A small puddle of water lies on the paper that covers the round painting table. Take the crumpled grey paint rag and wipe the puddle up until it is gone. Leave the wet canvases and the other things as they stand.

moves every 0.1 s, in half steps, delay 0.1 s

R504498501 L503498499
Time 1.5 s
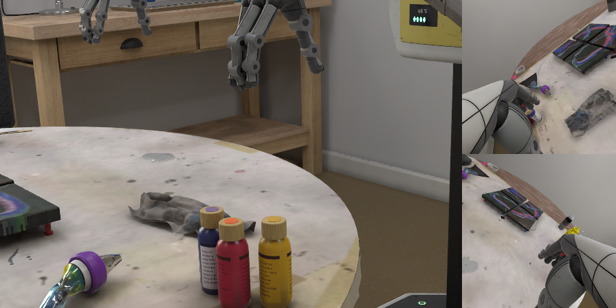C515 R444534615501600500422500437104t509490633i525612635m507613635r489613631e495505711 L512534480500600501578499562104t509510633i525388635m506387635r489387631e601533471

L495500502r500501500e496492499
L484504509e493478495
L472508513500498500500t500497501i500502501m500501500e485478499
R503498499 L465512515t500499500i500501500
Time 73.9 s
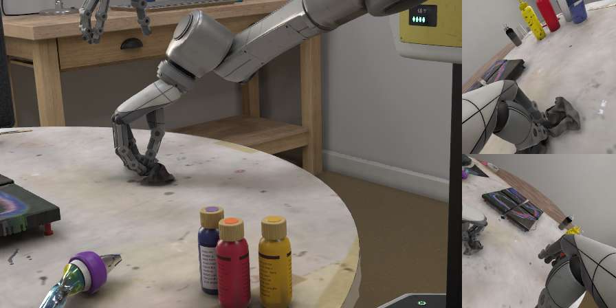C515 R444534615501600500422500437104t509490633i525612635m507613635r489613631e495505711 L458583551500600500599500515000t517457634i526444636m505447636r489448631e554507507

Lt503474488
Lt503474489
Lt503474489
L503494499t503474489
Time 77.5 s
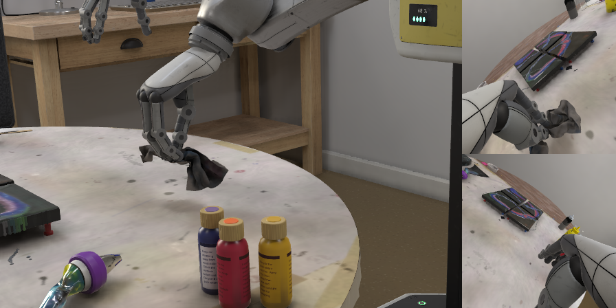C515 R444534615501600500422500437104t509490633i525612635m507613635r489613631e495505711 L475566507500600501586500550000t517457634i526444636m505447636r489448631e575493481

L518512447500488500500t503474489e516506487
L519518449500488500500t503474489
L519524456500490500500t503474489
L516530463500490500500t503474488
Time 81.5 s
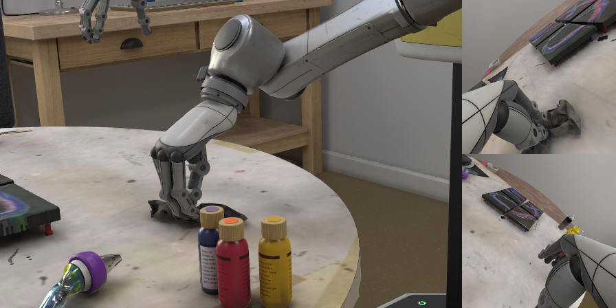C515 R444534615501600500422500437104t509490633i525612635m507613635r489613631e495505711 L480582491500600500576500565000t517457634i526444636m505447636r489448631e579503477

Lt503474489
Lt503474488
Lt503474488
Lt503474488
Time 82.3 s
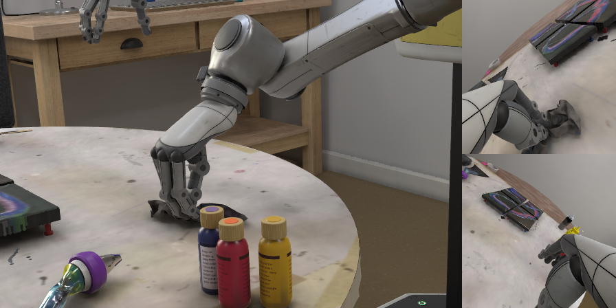C515 R444534615501600500422500437104t509490633i525612635m507613635r489613631e495505711 L480582491500600500576500565000t517457634i526444636m505447636r489448631e579503477

Lt503474488
Lt503474488
Lt503474488
Lt503474489
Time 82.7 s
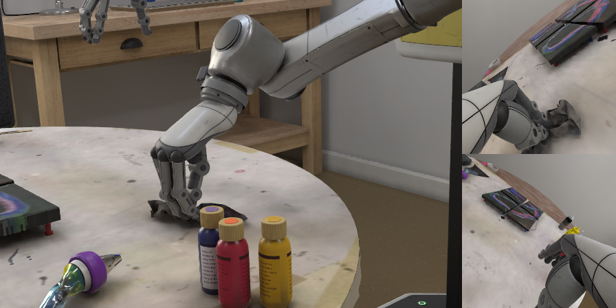C515 R444534615501600500422500437104t509490633i525612635m507613635r489613631e495505711 L480582491500600500576500565000t517457634i526444636m505447636r489448631e579503477

Lt503474489
Lt503474489
Lt503474488
Lt503474488
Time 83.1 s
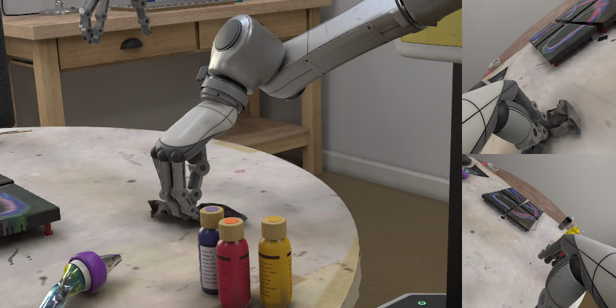C515 R444534615501600500422500437104t509490633i525612635m507613635r489613631e495505711 L480582491500600500576500565000t517457634i526444636m505447636r489448631e579503477

Lt503474488
Lt503474489
Lt503474489
Lt503474489
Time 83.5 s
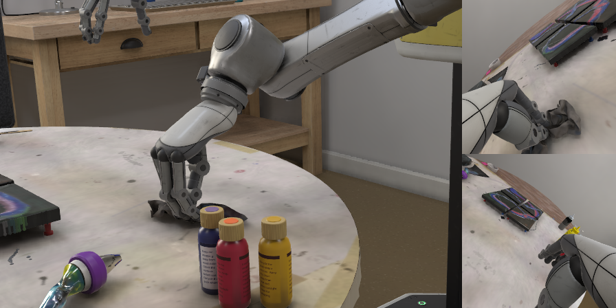C515 R444534615501600500422500437104t509490633i525612635m507613635r489613631e495505711 L480582491500600500576500565000t517457634i526444636m505447636r489448631e579503477

Lt503474488
Lt503474488
Lt503474488
Lt503474489
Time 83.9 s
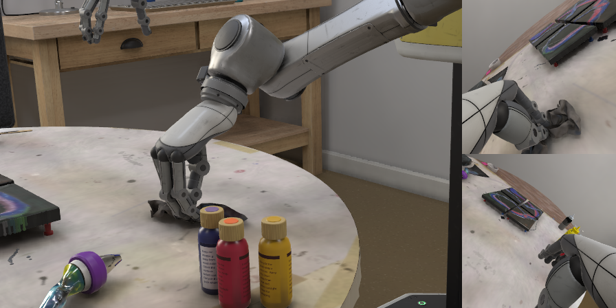C515 R444534615501600500422500437104t509490633i525612635m507613635r489613631e495505711 L480582491500600500576500565000t517457634i526444636m505447636r489448631e579503477

Lt503474489
Lt503474489
Lt503474489
Lt503474488
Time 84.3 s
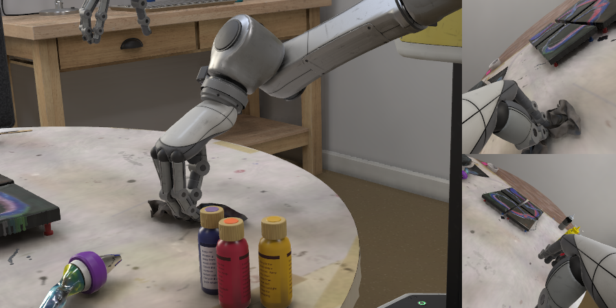C515 R444534615501600500422500437104t509490633i525612635m507613635r489613631e495505711 L480582491500600500576500565000t517457634i526444636m505447636r489448631e579503477

Lt503474488
Lt503474488
Lt503474489
Lt503474489
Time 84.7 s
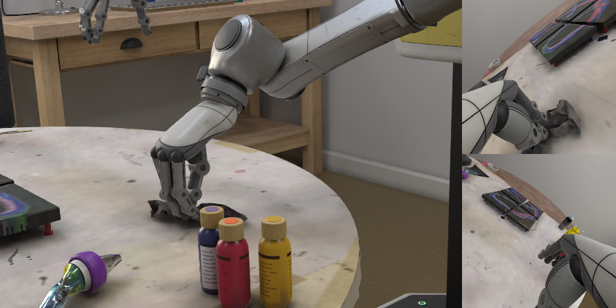C515 R444534615501600500422500437104t509490633i525612635m507613635r489613631e495505711 L480582491500600500576500565000t517457634i526444636m505447636r489448631e579503477

Lt503474489
Lt503474488
Lt503474488
Lt503474488
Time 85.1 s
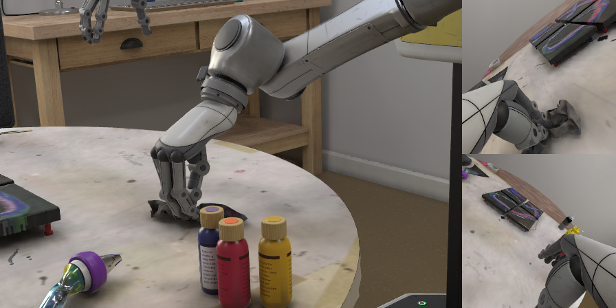C515 R444534615501600500422500437104t509490633i525612635m507613635r489613631e495505711 L480582491500600500576500565000t517457634i526444636m505447636r489448631e579503477

Lt503474489
Lt503474489
Lt503474489
Lt503474488
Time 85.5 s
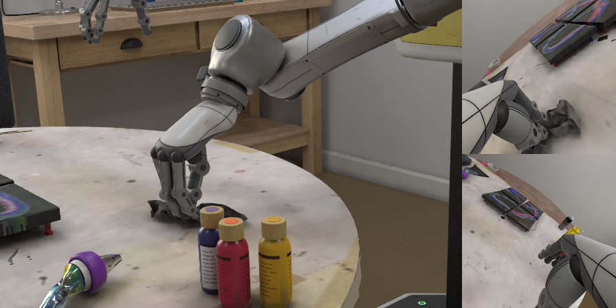C515 R444534615501600500422500437104t509490633i525612635m507613635r489613631e495505711 L480582491500600500576500565000t517457634i526444636m505447636r489448631e579503477

Lt503474488
Lt503474488
Lt503474489
Lt503474489
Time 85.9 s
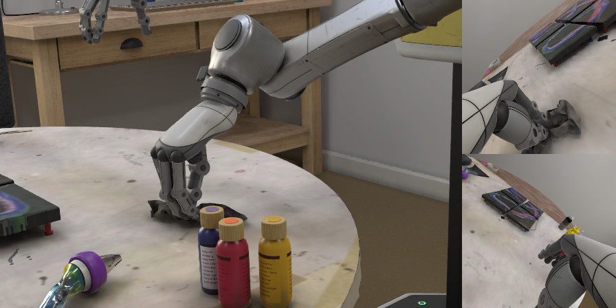C515 R444534615501600500422500437104t509490633i525612635m507613635r489613631e495505711 L480582491500600500576500565000t517457634i526444636m505447636r489448631e579503477

Lt503474489
Lt503474489
Lt503474488
Lt503474488
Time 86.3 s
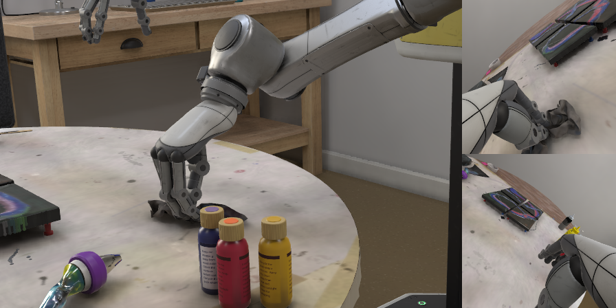C515 R444534615501600500422500437104t509490633i525612635m507613635r489613631e495505711 L480582491500600500576500565000t517457634i526444636m505447636r489448631e579503477

Lt503474488
Lt503474489
Lt503474489
Lt503474489
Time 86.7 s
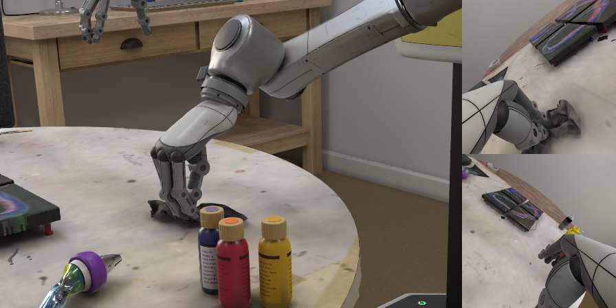C515 R444534615501600500422500437104t509490633i525612635m507613635r489613631e495505711 L480582491500600500576500565000t517457634i526444636m505447636r489448631e579503477

Lt503474488
Lt503474488
Lt503474488
Lt503474489
